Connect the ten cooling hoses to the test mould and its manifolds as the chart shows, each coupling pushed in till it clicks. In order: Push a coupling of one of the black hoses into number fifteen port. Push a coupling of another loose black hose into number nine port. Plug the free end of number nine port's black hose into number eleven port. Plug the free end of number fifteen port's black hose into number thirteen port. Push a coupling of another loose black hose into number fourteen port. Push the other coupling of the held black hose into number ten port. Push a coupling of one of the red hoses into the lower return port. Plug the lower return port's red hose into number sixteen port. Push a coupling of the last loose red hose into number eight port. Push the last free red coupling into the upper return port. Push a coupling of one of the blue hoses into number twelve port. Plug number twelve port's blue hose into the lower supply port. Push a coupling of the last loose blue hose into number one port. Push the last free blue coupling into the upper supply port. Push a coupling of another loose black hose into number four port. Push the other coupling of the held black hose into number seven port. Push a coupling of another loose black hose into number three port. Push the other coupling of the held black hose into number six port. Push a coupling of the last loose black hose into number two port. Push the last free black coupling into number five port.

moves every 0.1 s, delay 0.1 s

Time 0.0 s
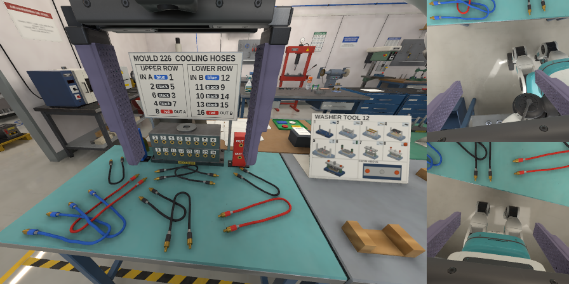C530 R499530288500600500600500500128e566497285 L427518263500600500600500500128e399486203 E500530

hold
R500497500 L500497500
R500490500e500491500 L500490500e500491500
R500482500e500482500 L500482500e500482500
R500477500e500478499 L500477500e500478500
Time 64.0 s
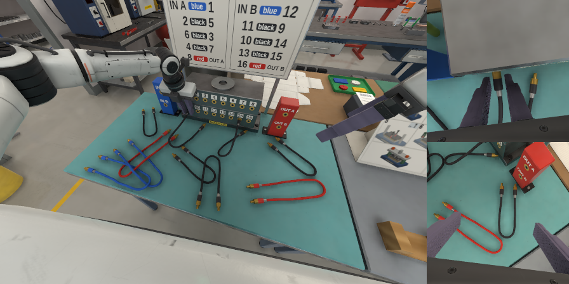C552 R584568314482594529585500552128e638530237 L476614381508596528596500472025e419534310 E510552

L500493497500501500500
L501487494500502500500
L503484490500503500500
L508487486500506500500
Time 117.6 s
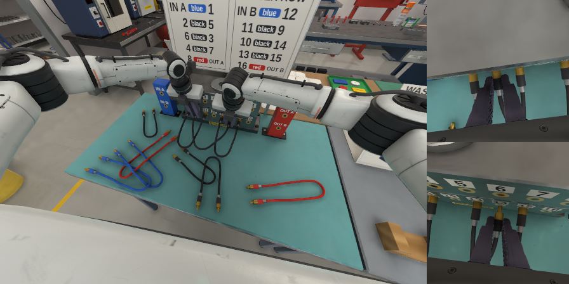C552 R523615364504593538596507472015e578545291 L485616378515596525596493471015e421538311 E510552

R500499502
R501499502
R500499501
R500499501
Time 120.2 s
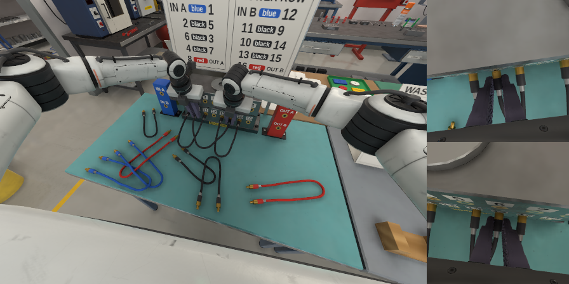C552 R524615367505593537596507471015e577546292 L485616378515596525596493471015e421538311 E510552

R497498494
hold
hold
hold
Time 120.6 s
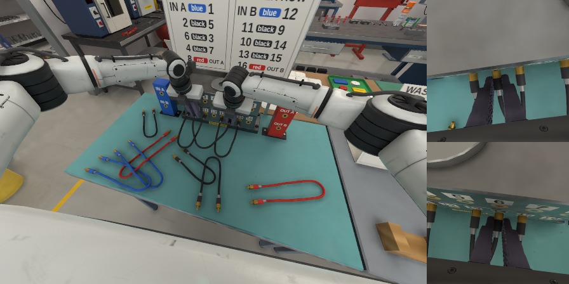C552 R524616367505592539596507471015e577546291 L485616377515596525596493471015e421538311 E510552

R498498496499499500514 L499500498499500501514
R499498497499499500510 L500500500499500501510
R499498498
hold
hold
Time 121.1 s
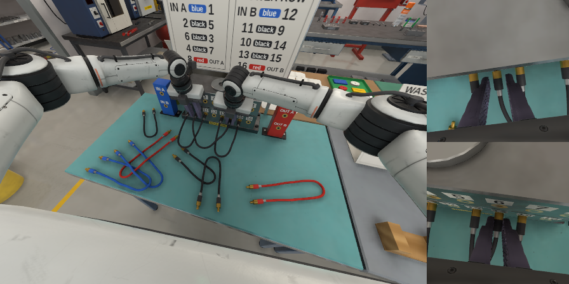C552 R524616367504592538596507472015e577546292 L485616378514596524596493471025e422538311 E510552

hold
hold
R499499499
hold
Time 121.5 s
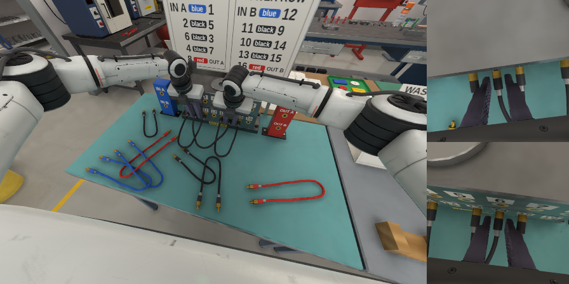C552 R524615367504592538596507472025e577546292 L485616378514596524596493471025e422538312 E510552

hold
hold
R500496498 L500497500
R500491496 L499495499
R500484493 L498492498
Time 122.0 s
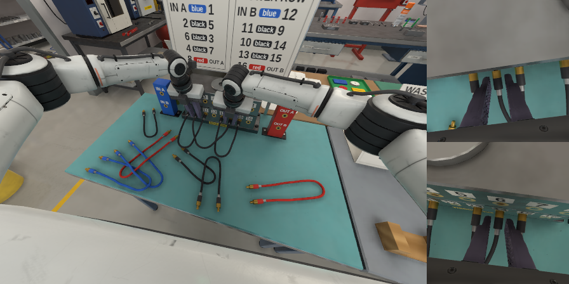C552 R524613366504592538596507472025e578545292 L485615378514596524596493471025e422537311 E510552

R500479490499499500500 L498489498
R502478485499495500500e514486498 L497487497
R504481479499492499500 L496486496
R508486476499488498500 L495487494500501500500
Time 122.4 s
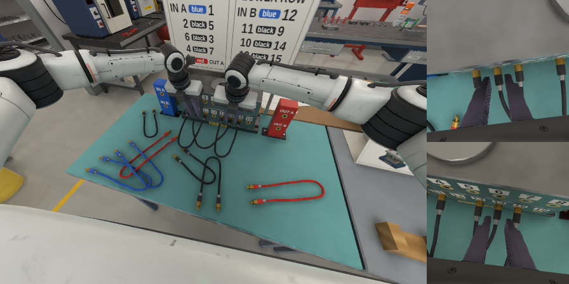C552 R525605359502593538597506479025e584540291 L484611376514596524596493471025e419535311 E510552

R511491474498485498500 L493490494500502500500
R512495473498483498500 L491492494500502500500
R512497472498482498500 L490494493500502500500
R512497473498483497500 L488496493500503501500
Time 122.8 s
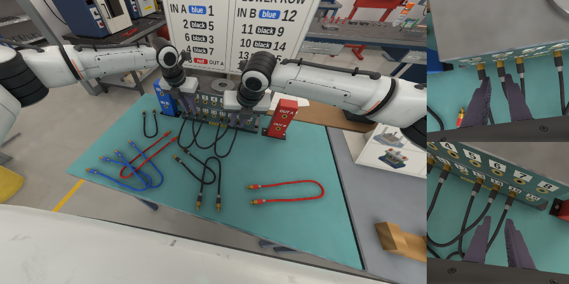C552 R529602348496593536600503504025e597539286 L480607373515596524595493469025e414534308 E510552

R511497474498483497504 L487498493500504501500
R510499476499483498500e523495487 L486499493500504501500e493500498
R510501478499483499500 L485500493500504501505
R508503480498482499500 L485500492500504500500
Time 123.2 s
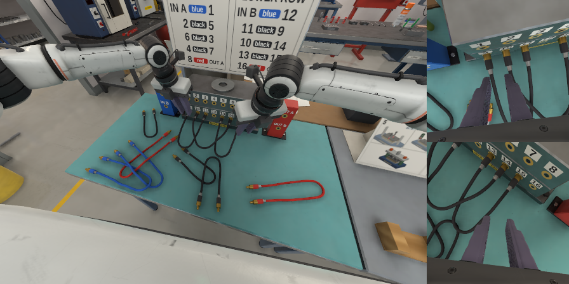C552 R534601337490594533596500529029e608537280 L474605370514596524593495463025e408533306 E510552

R506504482498482499500 L485500492500504500500
R506505482499483500500 L485501493500504501500
R507506482499483500500 L485501493500504501500
R507505482499483500500 L485501492500504501500
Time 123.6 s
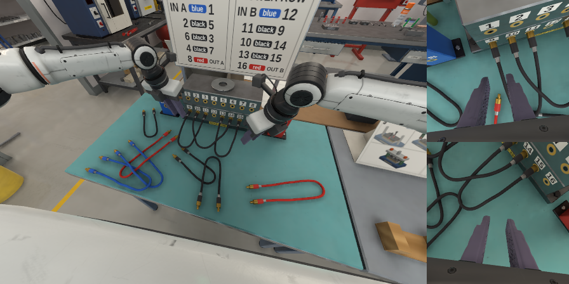C552 R537603329482594528584500554029e615539274 L467606367515596523590496457030e402533302 E510552

R506505483499483500500 L485501492500504501500
R506505483499482499500 L485501492500504501503
R506505483499482499500 L484501492500504501500e487496489
R506506483499483500500e510500489 L484501492500504500500
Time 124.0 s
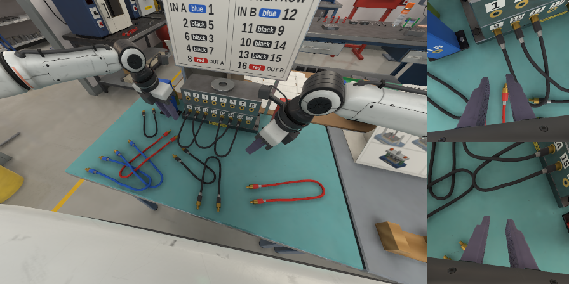C552 R540604321476595521567500575029e620540269 L461606364515596523587497452032e396532297 E510552

R506506483500483500505 L485500492500504500500
R506505484500482499500 L485500492500504501500
R506506483499482499500 L484501492500504501500
R507505483499483499500 L485501493500504501500
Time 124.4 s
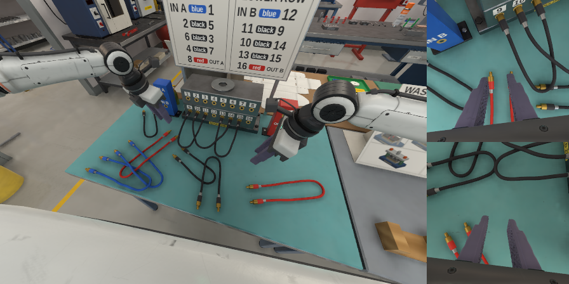C552 R542607314472595514544500590034e624541264 L454606360516596522584498446033e390533292 E510552

R507505483500483499500 L486501493500504501500
R507505483500483500500 L488503493500503501500
R506505483499482500500 L489505495501503500500
R505505483499482499503 L492508497
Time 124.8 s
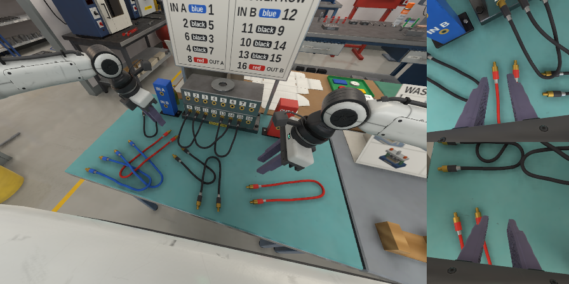C552 R545610306470595506519500598034e627543260 L448608357517596522581499442033e386534288 E510552

R505506483500483499500 L494509498500502501500
R504509484500485499500 L497511500
R502512486500487499500 L499511501
R498516491500491499497 L500512501
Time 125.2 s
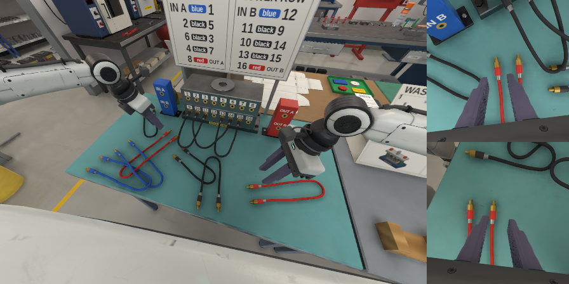C552 R546613299471596499495500600037e628544258 L447612357516596522580500440033e386535288 E510552

R496519495500495500500 L501511502
R496515498e497502504 L501507502
R498509500 L500504501500501500500
R499504501500500500500 L499502501
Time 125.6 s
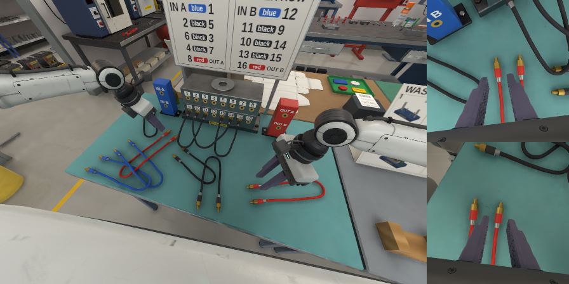C552 R545619298471596497491500600032e627545259 L447615358516596522580500440033e386536288 E510552

hold
R500500500
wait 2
R499502500
R499505499
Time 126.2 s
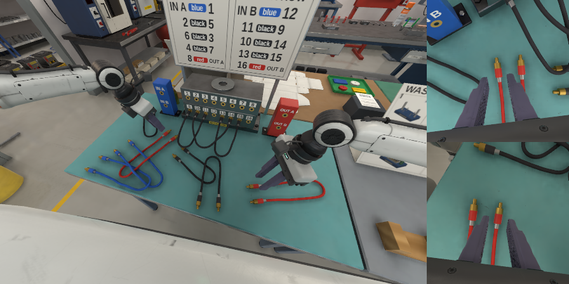C552 R545620298471596497490500600032e627546259 L447615358517596522580500440033e387536289 E510552

R497510499
R496513499500501500500
R496515499
R497515500
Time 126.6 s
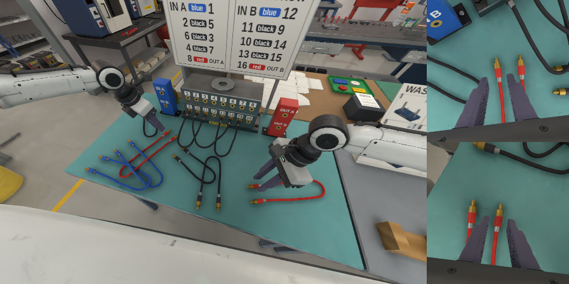C552 R543624298471596497491500600032e626548260 L447615358517596522580500440033e387536289 E510552

R498511500
R498506500
R499504500
R499503500
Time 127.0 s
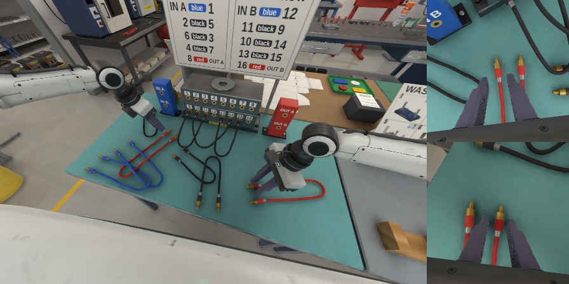C552 R542628298471596497491500600032e625550261 L447615358517596522580500440033e387536289 E510552

R499503500
R499503500
hold
hold
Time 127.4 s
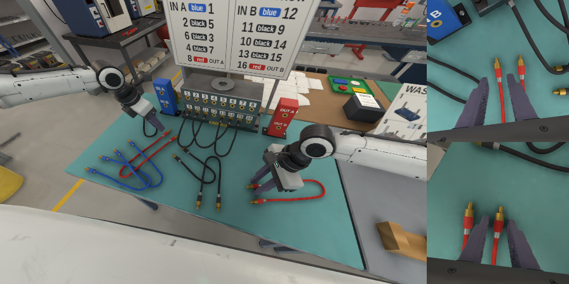C552 R542630298471596497491500600032e625551261 L447615358517596522580500440033e387536289 E510552

hold
R500501500500500500468
hold
hold
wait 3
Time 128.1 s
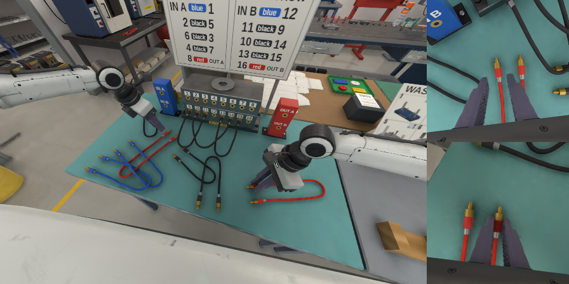C552 R542629298471596497491500600015e625551261 L447615358517596522580500440033e387536289 E510552

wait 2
R499497500500501500500
R499493501500502500500
R501486503500503500500
R502482505500506500500
R503483510500510500500
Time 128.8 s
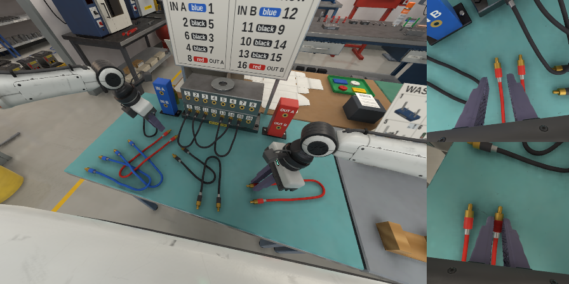C552 R542625298471596499495500600015e626548261 L447615358517596522580500440033e387536289 E510552

R504487513500514500500
R505489516500517500500
R505491517500518500500
R505492517500518500500
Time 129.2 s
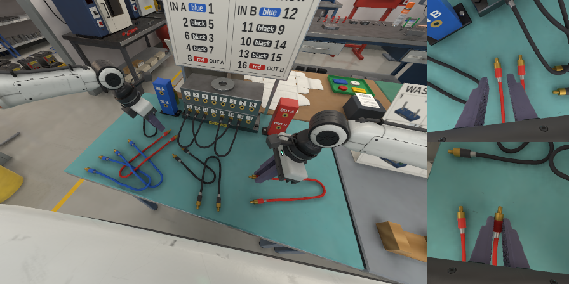C552 R544620304472596505518500598015e626547260 L447615358517596522580500440033e387536289 E510552

R505492516500518500500
R505492516500518500500
R506493516500517500500
R506493516501517500500e499493502
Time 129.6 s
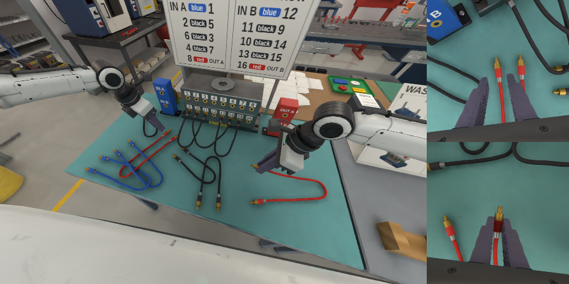C552 R546616312474596512544500590015e626545261 L447615358517596522580500440033e387536289 E510552

R505493516501518500500
R505495514500518500500
R506497512500518500500
R507498510500518500500
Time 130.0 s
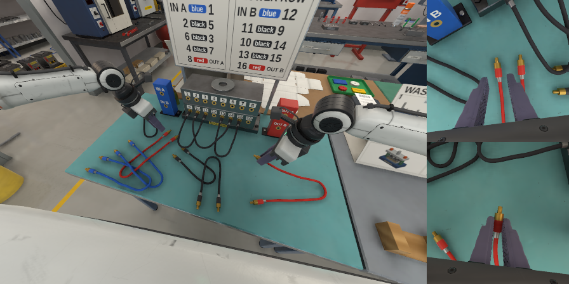C552 R549614318478596519567500575015e626544262 L447616358517596522580500440033e387536289 E510552

R507499509500518500500
R506500509500517500500
R506500509500517500500
R507499509500518499500
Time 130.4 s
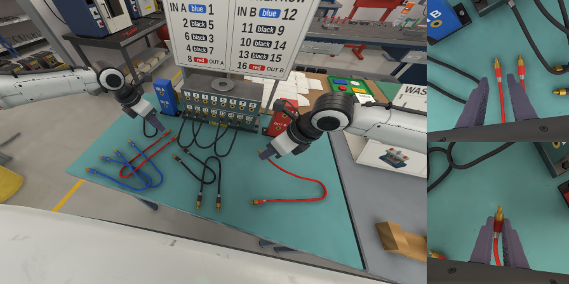C552 R552614322484596524584500554015e625545263 L447616358517596522580500440033e387536289 E510552

R507499509500518500500
R506499510500518500500
R507500510500518500500e494497507
R507499509500518500500
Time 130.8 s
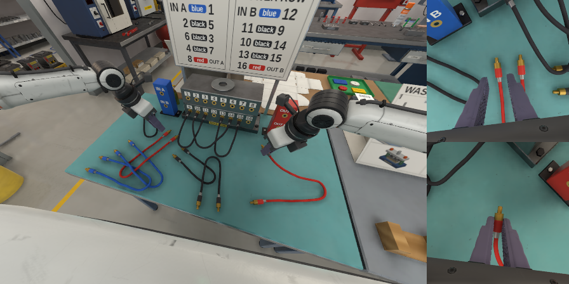C552 R555614327492596528596500529015e623544266 L447616358517596522580500440033e387536289 E510552

R507499509500518500500
R507499509500517500500
R509500510501517500500
R513501512501517500500
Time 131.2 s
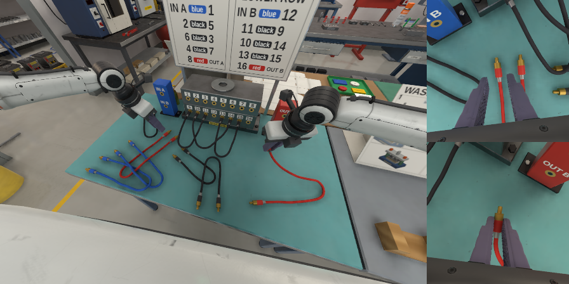C552 R559614331499596529600500502015e620545268 L447616358517596522580500440033e387536289 E510552

R519502515500517500500
R523503518500515500500
R524504521500512500500
R520504523500508499500
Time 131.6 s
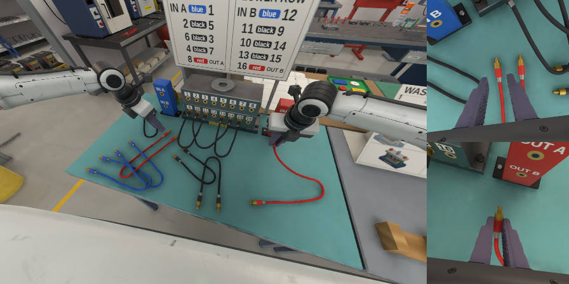C552 R567615338506596528598500478015e619546269 L447616358517596522580500440033e387536289 E510552

R514502523500505499500e494497507
R509500517
R505499511
hold
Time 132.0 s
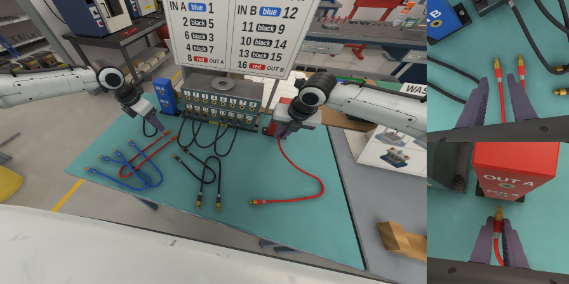C552 R573614346509596527596499472015e617544272 L447615358517596522580500440033e387536288 E510552

R500501501
hold
hold
hold
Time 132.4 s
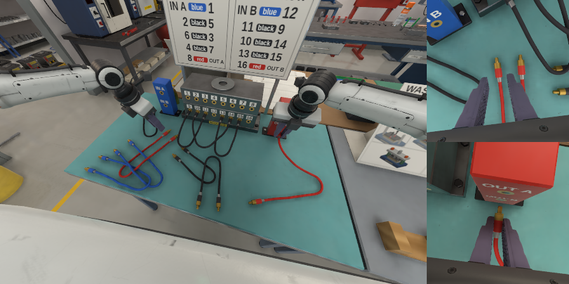C552 R573615347509596528596499472015e617544272 L447615358517596522580500440033e387536289 E510552

hold
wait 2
R500500502
R501500504500500501500
R501500504
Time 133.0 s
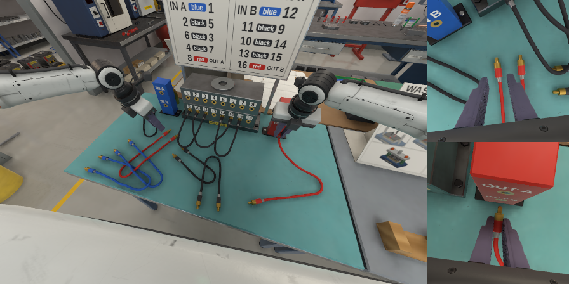C552 R573615347509596528596500472015e617544272 L447615358517596522580500440033e387536289 E510552

R501501504
R501501504
R500500503
R500499502
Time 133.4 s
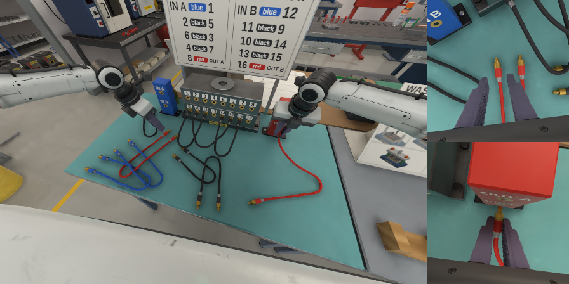C552 R574615349508596528596500472015e616544273 L447615358517596522580500440033e387536289 E510552

R501500502
R501500502
R500500502
R500500502
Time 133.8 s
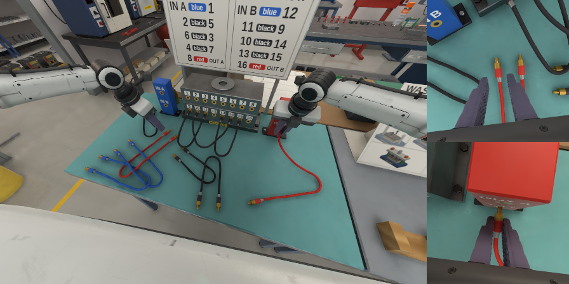C552 R574615350508596528596500472015e616544273 L447615358517596522580500440033e387536289 E510552

R501500502
R501500503
R501500504
R501500504
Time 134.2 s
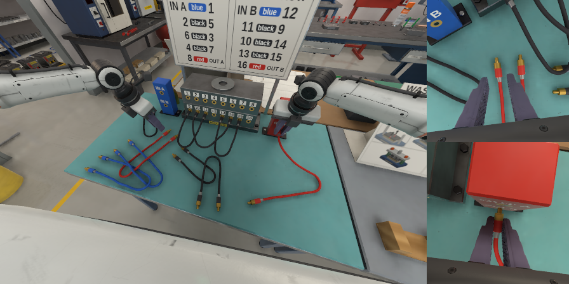C552 R574615351508596527596500472015e615545274 L447615358517596522580500440033e387536289 E510552

R502499504
R502499505
R502500506
R502500505
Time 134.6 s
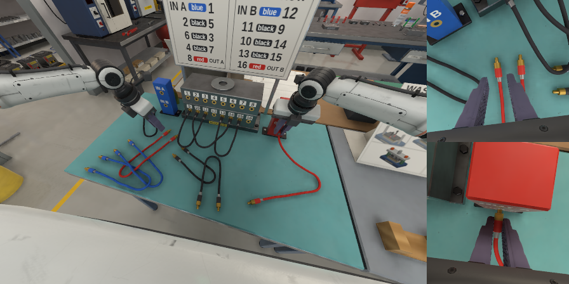C552 R574615351508596527596500472015e615545274 L447615358517596522580500440033e387536289 E510552

R502500506
R502500507
R502500507
R503500508
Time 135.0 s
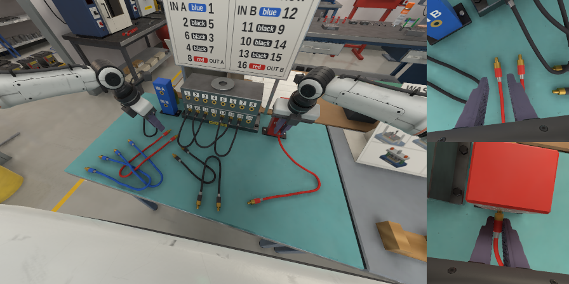C552 R575615352508596526596500472015e614545275 L447615358517596522580500440033e387536289 E510552

R503500509
R503500509
R503500509
R503500508
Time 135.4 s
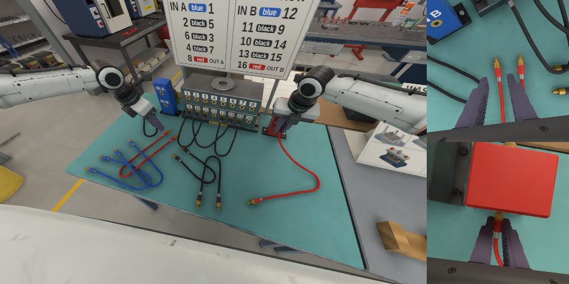C552 R575615353508596526596500472015e614545275 L447615358517596522580500440033e387536289 E510552

R503500508
hold
hold
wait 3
R501500504
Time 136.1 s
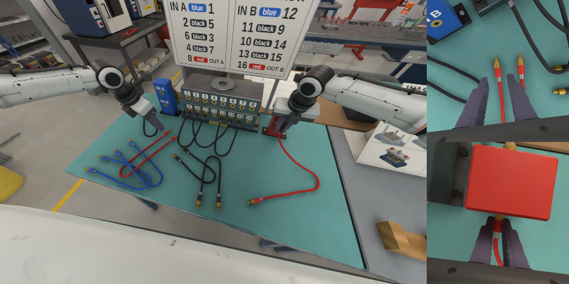C552 R575615353507596526596500472015e614545275 L447615358517596522580500440033e387536289 E510552

R500500500
R500500498
R499500497
hold
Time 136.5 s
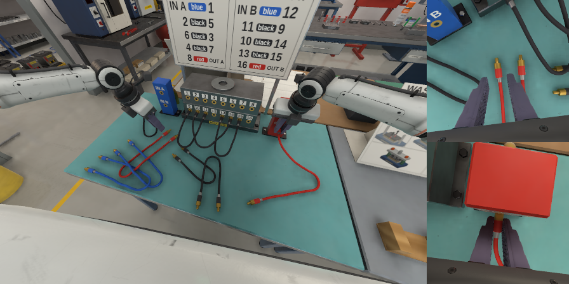C552 R575615352508596528596500472015e615545273 L447615358517596521580500440033e386536288 E510552

hold
hold
R500499498499500500515
R500499499499500500510
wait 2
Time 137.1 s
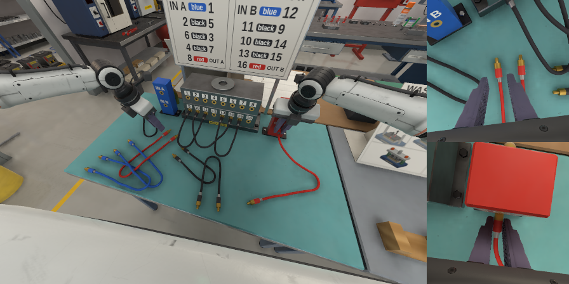C552 R575615352508596528596500472030e615545274 L447615358517596522580500440033e387536289 E510552

R501500500
hold
hold
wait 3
R500496499
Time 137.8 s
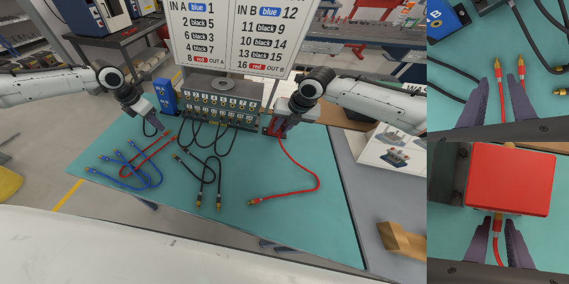C552 R575615352508596528596500472025e615545274 L447615358517596522580500440033e387536289 E510552

R499492497
R498485494
R497480491500498500500
R495481488500494500500
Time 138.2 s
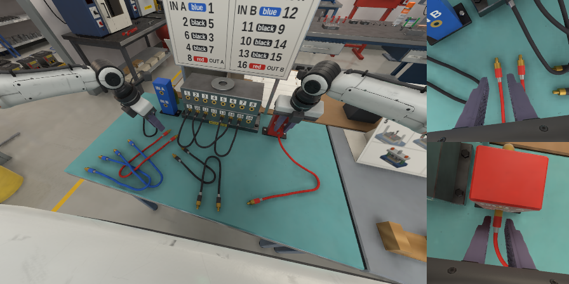C552 R574609350508596528596500473025e616542273 L447615358517596522580500440033e387536289 E510552

R494486485500490500500e509490492
R494493484500487500500
R492499483500485500500
R492502483499483500500
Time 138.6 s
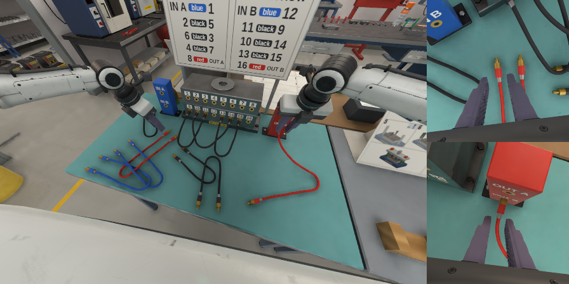C552 R571605343503596529600500491025e621540268 L447615358517596522580500440033e387536289 E510552

R492502483499483500500
R492503482500483500500
R491503481500482501500
R491503481499482501500
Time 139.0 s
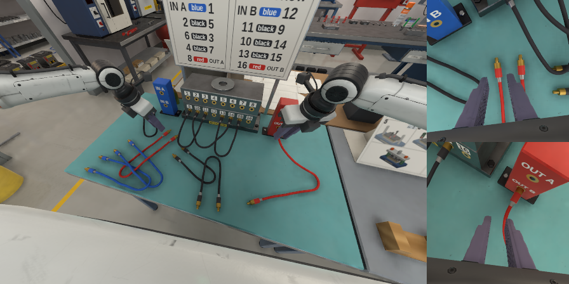C552 R567606335494596529598500518025e625541263 L447615358517596522580500440033e387536289 E510552

R492503482499483500504
R492503482500483500500
R492503482500483500500
R492503482500483500500
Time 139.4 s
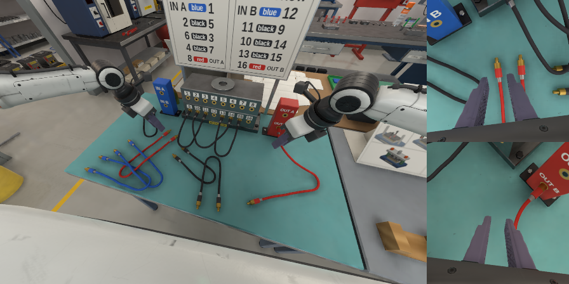C552 R564607327487596526590500544029e628542259 L447615358517596522580500440033e387536289 E510552

R491503483500483500500e505498492
R491502483500483500500
R492502482500483500500
R492503481499482500500
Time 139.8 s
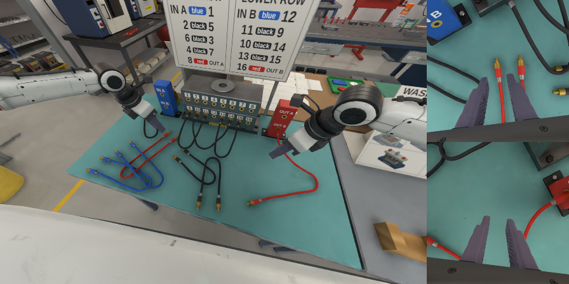C552 R560610319481596522576500566029e630544255 L447617358517596521580500440033e387537289 E510552

R492502482499482500500
R493502482500483500500
R492502483500483500504
R492502483500483500500
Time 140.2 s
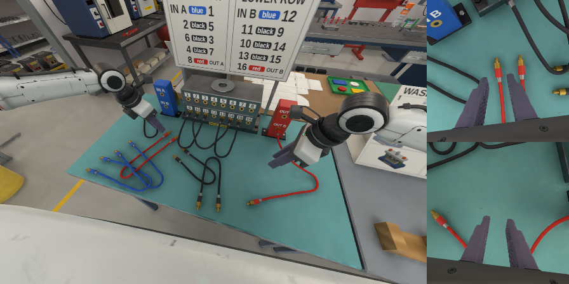C552 R556611311476596516555500583029e631544253 L447617358517596522580500440033e387537289 E510552

R492503482500483500500
R492503482499483500500
R492502482499483500500
R492502482500483500500
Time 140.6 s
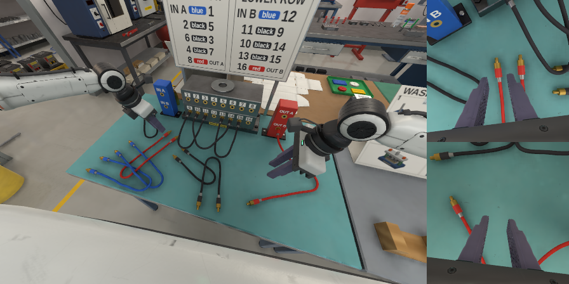C552 R553612303473596509531500595033e632545252 L447617358517596522580500440033e387537289 E510552

R493503481500483500500
R493503481500482500500
R492502482500482501500e499498502
R492502482499483500500
